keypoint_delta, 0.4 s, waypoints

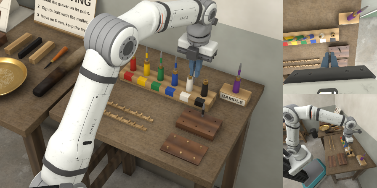R 162 870 1046, 0 100 -1, 87 0 -50, 6. Base. Camera 1039, 0 68 74, 100 1 0

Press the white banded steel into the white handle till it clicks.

R496509564505500499495500505 B500500500
